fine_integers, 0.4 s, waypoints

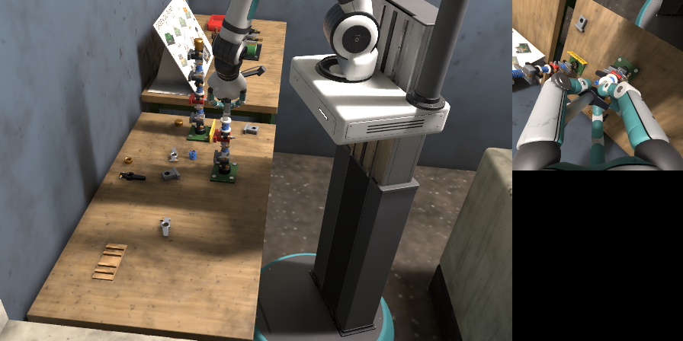R 320 -185 265, -9 -47 -88, 71 59 -39, 29, tips 0 -29 146, 14 -5 146, 14 19 144, -9 12 146, -27 -10 146. Base. Camera 618 1005 937, -26 -76 -60, -96 28 6
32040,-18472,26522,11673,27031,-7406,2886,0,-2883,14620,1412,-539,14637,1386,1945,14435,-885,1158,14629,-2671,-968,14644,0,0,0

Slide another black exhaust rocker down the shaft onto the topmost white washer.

32060,-18530,23468,11661,26935,-7500,1386,0,-2312,14391,963,-213,14408,1469,1855,14487,-499,763,14331,-2070,-750,14339,4,15,4
